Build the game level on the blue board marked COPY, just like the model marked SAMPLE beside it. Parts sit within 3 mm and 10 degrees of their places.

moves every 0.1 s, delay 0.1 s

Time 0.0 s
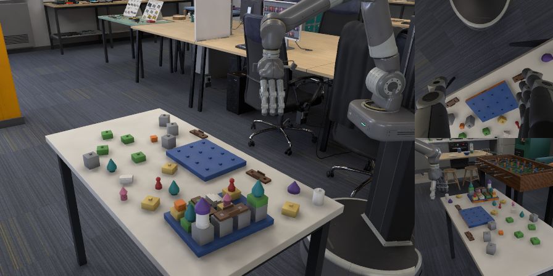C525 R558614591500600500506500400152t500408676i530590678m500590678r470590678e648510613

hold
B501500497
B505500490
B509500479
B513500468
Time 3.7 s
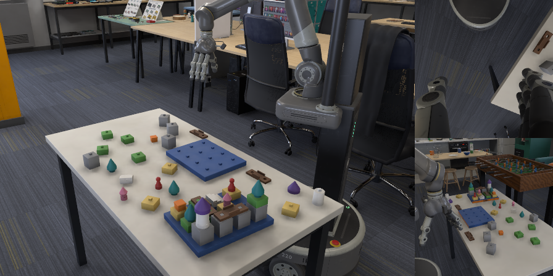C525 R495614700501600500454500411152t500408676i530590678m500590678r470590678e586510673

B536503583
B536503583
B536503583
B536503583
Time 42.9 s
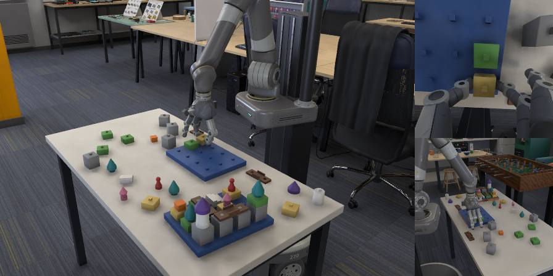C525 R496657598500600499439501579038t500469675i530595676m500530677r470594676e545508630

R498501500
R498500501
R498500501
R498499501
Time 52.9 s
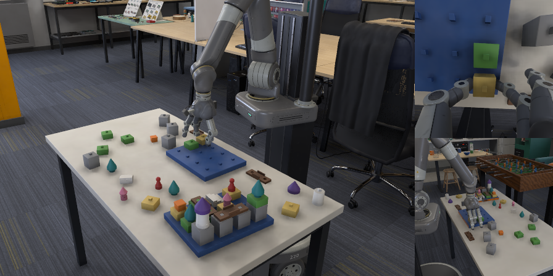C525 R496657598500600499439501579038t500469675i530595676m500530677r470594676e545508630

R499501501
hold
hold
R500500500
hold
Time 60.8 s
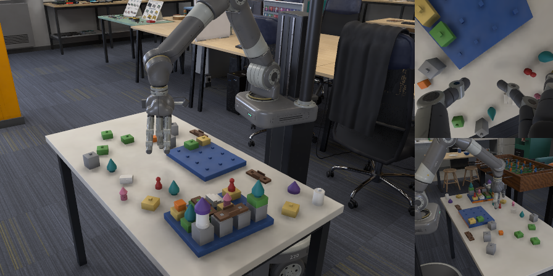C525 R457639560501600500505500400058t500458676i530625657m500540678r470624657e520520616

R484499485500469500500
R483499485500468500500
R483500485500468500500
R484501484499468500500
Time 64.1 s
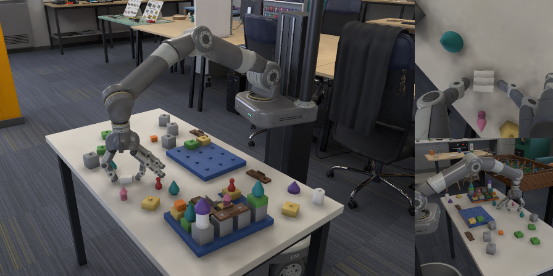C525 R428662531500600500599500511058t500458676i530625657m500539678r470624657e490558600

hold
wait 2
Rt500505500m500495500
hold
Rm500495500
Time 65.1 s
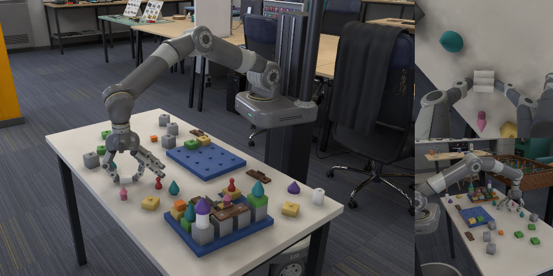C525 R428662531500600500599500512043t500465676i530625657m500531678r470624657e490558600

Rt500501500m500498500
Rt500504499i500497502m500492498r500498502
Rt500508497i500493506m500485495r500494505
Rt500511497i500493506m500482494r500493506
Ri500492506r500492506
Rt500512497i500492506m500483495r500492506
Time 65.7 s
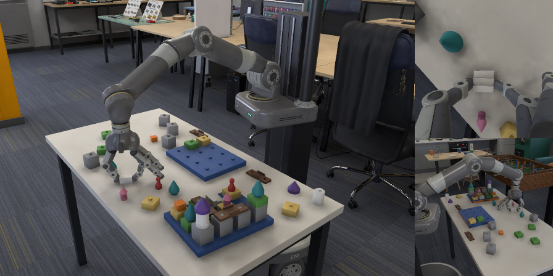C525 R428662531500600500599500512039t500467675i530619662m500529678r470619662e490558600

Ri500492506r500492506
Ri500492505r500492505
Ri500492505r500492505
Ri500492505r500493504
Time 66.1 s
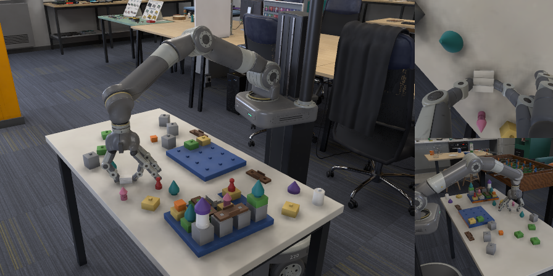C525 R428662531500600500599500512038t500467675i530609669m500529678r470610669e490558600

R500497500i500492505r500492504
R500492500
R500486500501500501500i500497501r500494503
R500483500r500494503
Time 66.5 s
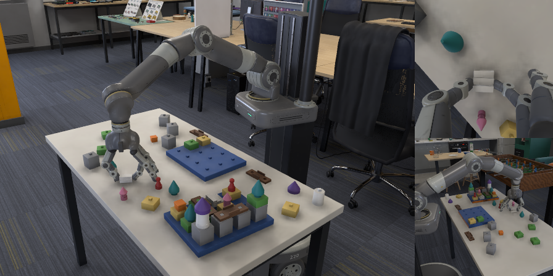C525 R428660531500600500599500511038t500467675i530600675m500529678r470600674e490557601

R501479500i500499500
R500474501i500497501r500497501
R503470502500503500500
R508469504500506499500
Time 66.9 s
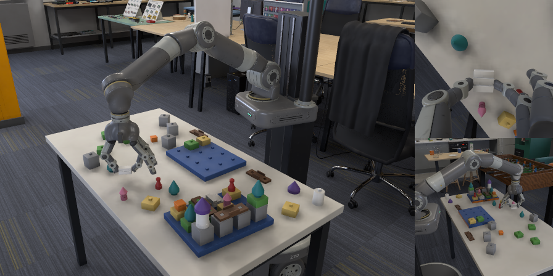C525 R428651531499600501599501511038t500467675i530598675m500529678r470595676e493553601

R515474508500512499500
R522483513500518500500
R526492514500521500500
R525498514500522500500
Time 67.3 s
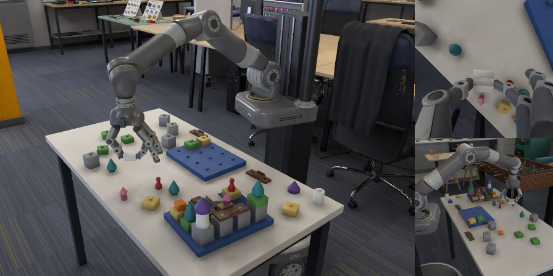C525 R435640534499600500600501493038t500467675i530596676m500529678r470594676e498543605

R523501513500522499500
R523500513500522499500
R523499512501522500500
R524500512501522500500
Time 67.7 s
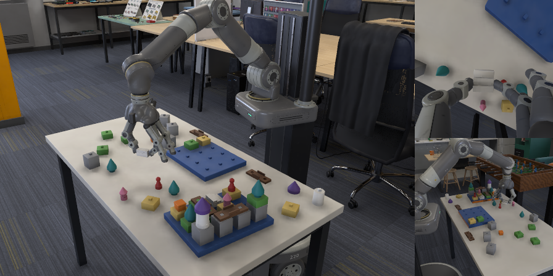C525 R445640540499600500592501460038t500467675i530596676m500529678r470594676e506533610

R524501512500522499500
R523500513500522499500
R524499512500522500500
R524499511500522500500e521486503
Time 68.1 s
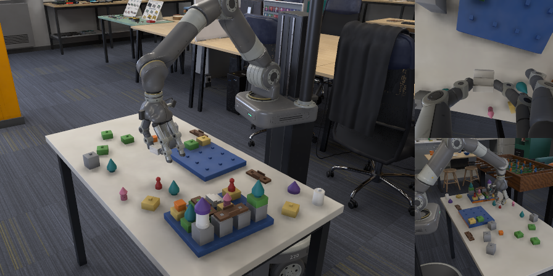C525 R455640546500600500573501431038t500467675i530596676m500529678r470594676e514526613

R524500511500522499500
R523500512500521499500
R523499513501522500500
R523499512501522500500
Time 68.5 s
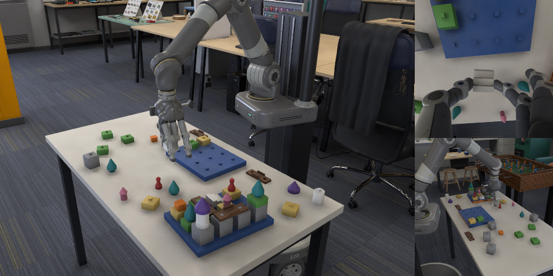C525 R466640551500600500545500411038t500467675i530596676m500529678r470594676e523520615

R524500512500522499500
R524500512500522499500
R524499512500522500500
R525499510500522500500
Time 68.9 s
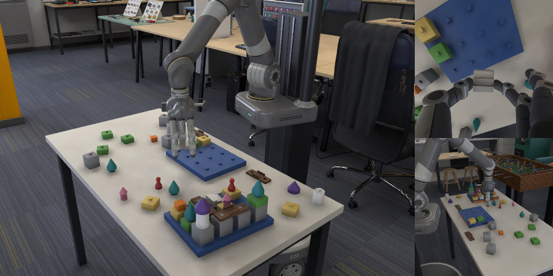C525 R476640557500600500512500401038t500467675i530596676m500529678r470594676e531515618

R524499511501522499500
R524500511501521499500
R524500511500521500500
R523500512500522500500
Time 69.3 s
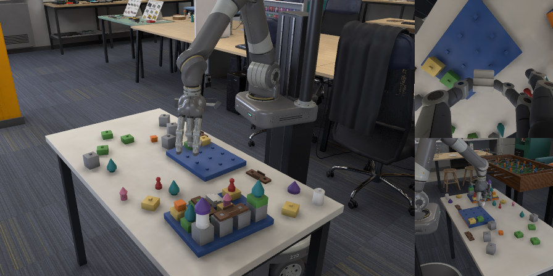C525 R487640562500600501478501402038t500467675i530596676m500529678r470594676e538511622

R522500513500522500500
R523500512500522499500
R525500512500522499500
R525501513500522500500
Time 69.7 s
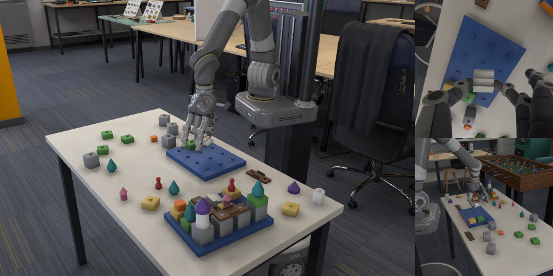C525 R498640567500600500447500415038t500467675i530596676m500529678r470594676e545508628

R525504513501520500500
R525510513501515499500
R521516511500510499500
R514521508500505500500
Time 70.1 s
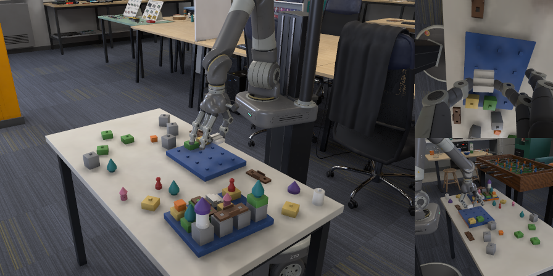C525 R509642573501600500424501435038t500467675i530596676m500529678r470594676e551506633

R508521504500502500500
R503519501
R501514500
R500510500
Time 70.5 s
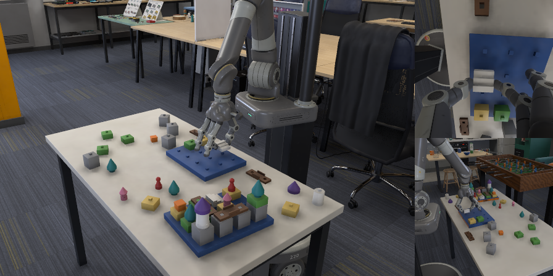C525 R513651575501600500421501439038t500467675i530596676m500529678r470594676e549507629

R500506500
hold
hold
hold
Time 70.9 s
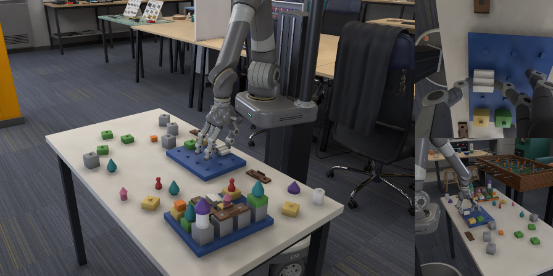C525 R513654575501600500421501439038t500467675i530596676m500529678r470594676e547508627

R499500501
R499501501
hold
R500501500
hold
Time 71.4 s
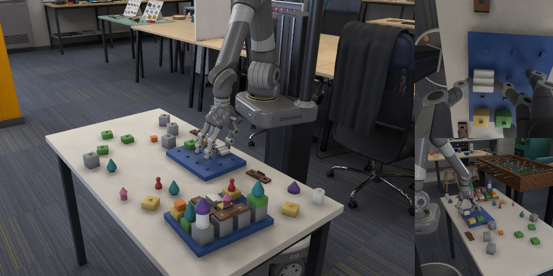C525 R513654575501600500421501439038t500467675i530596676m500529678r470594676e547508627

hold
hold
R500501500
hold
R500502501
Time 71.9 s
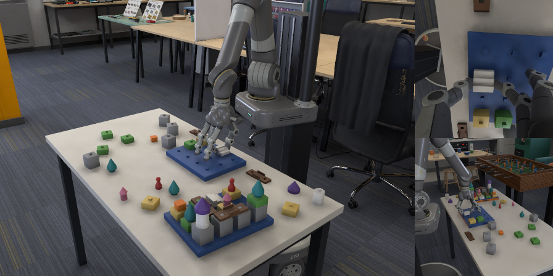C525 R513655575501600500421501439038t500467675i530596676m500529678r470594676e547508626

R500502501
R500503500
R500503500
R500502500
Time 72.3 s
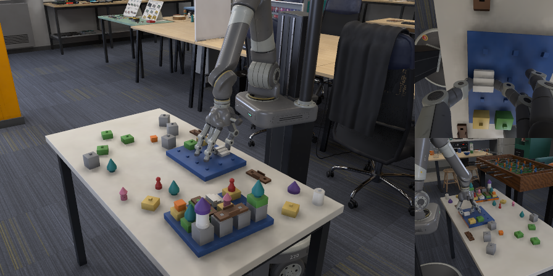C525 R513656575501600500421501439038t500467675i530596676m500529678r470594676e546509626

R500502501
hold
hold
R500500500
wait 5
Rt500506499m500491498
Rt500501500m500499500
Rt500498500m500501500
Rt500497500m500502500
Rt500496500m500503500
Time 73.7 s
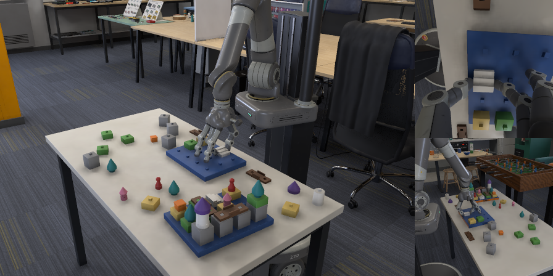C525 R513656576501600500421501439042t500465676i530596676m500531678r470594676e546509625

Rt500493500i500508496m500509500r500509496
Rt500495500i500518490m500508500r500517491
Rt500496500i500520488r500517490
Ri500517488r500516489
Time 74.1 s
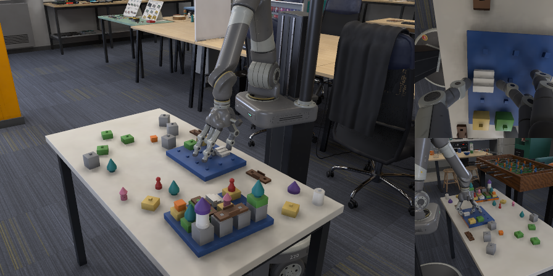C525 R513656576501600500421501439055t500460676i530608669m500538678r470606671e546509625

Ri500512491r500514490
Ri500508494r500510492
Rr500506495
Ri500501499r500503497
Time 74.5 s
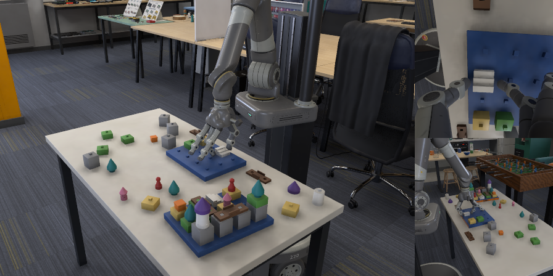C525 R513656576501600500421501439057t500459676i530624658m500539678r470622659e546509625

hold
Ri500502498
R500497500
R500491501
R500486501i500503497
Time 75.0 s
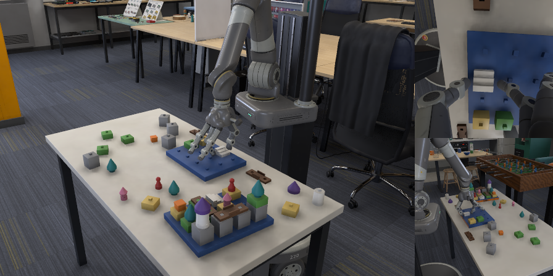C525 R513655576501600500421501439057t500459676i530622659m500539678r470624657e546509625

R500482501
R500478500
R500473499
R496472494500499500500
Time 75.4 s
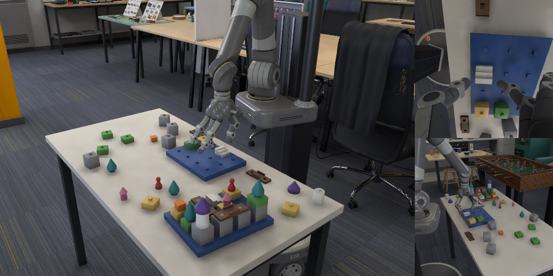C525 R513647576501600500421500439057t500459676i530622659m500540678r470624657e550507632

R489474485500498500500
R482481475500496500500
R476491468500494500500
R473498463501493500500
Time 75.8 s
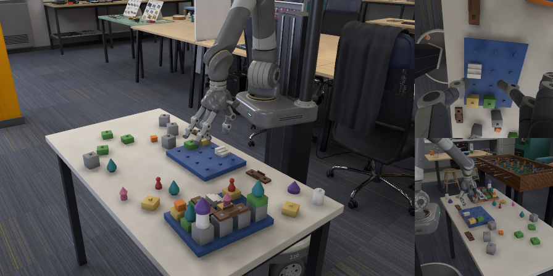C525 R507637568500600499424500435058t500459676i530622659m500540678r470624657e552506634

R472500461500492500500
R472501461500492500500
R472500462499492500500
R472500463499492501500
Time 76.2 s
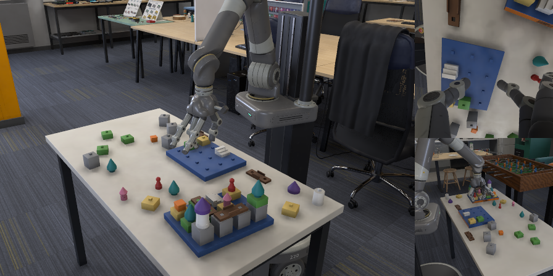C525 R495637550501600501432501426058t500459676i530622659m500540678r470624657e541511620

R472500464499492501500
R473500463499492500500
R473500463499492500500
R472500463499492501500
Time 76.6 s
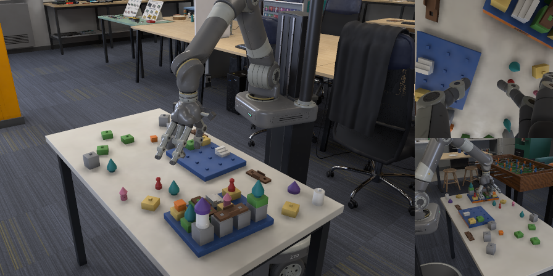C525 R483636534501600500442501418058t500459676i530622659m500540678r470624657e532519607

R472500463499492501500
R472499462500492501500
R473499462499492501500
R474499462499492500500
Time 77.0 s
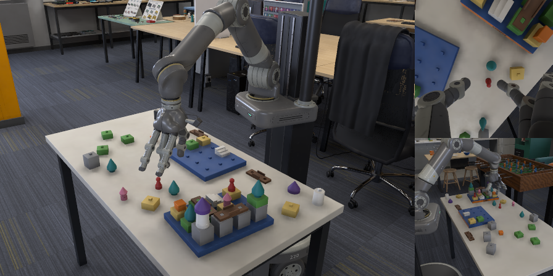C525 R470636517501600501453501412058t500459676i530622659m500540678r470624657e522531595

R474499463499493500500
R475502464499493501500
R478506467499494501500
R482512474499496501500
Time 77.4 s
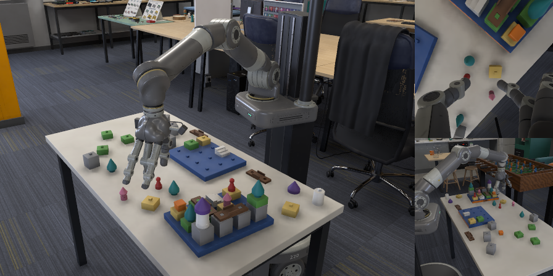C525 R459637501501600501463501407058t500459676i530622659m500540678r470624657e514549583

R487520483
R493523491
R497521496
R499517499499499500500
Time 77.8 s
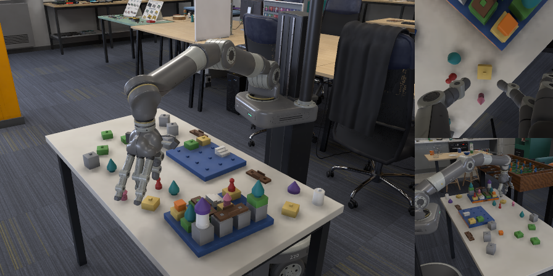C525 R454645494500600500465501406058t500459676i530622659m500540678r470624657e510565576

R500513500
R500507500
R500502500
R500500500
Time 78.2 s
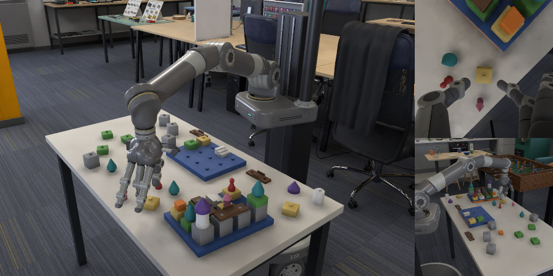C525 R454650494501600500466500406058t500459676i530622659m500540678r470624657e509567575

hold
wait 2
R500503500
R499506500
R499510500
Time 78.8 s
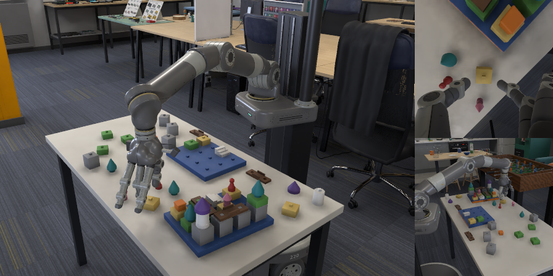C525 R454651494500600500466500406058t500459676i530622659m500540678r470624657e509567576

R499513500
R500516500
R500516500
R500512500
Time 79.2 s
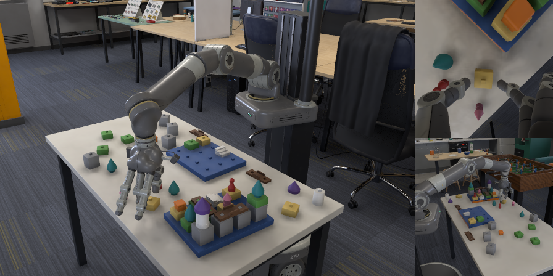C525 R454657494501600500466500406058t500459676i530622659m500540678r470624657e508569575

R499508500
R500505500
R500503500
hold
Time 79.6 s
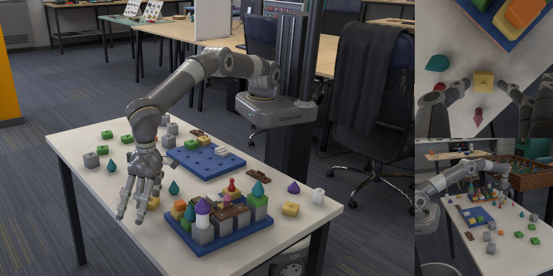C525 R454661494501600500466500406058t500459676i530622659m500540678r470624657e508571574

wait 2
Rt500505500i500503498m500495500
hold
Rm500495500
Rt500505500m500495500
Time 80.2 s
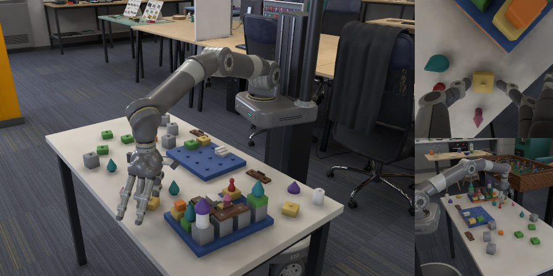C525 R454661494500600500466500406052t500461676i530623658m500536678r470624657e508571574

Rt500505500m500495500
Rt500505500m500495500
Rt500505500m500495500
Rt500502500m500497499
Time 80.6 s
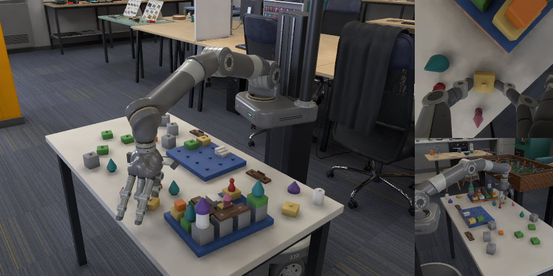C525 R454661494500600500466500406041t500467676i530625657m500531678r470624657e508571574

Rt500505498i500496504m500490497r500496504
Rt500510497i500493506m500484495r500493506
Rt500511497i500493506m500482495r500493506
Rt500512497i500492506m500482495r500492506
Ri500492506r500492506
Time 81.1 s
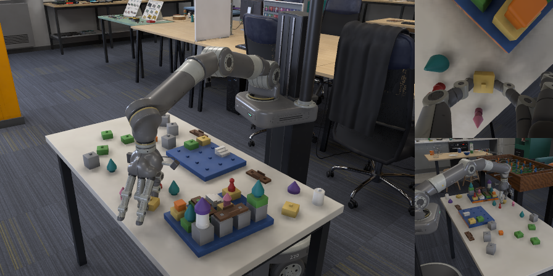C525 R454661494500600500466500406038t500467676i530618663m500529678r470618663e508571574

Ri500492506r500492506
Ri500492505r500492505
R500498501i500492505r500492505
R500493501i500493504r500492505
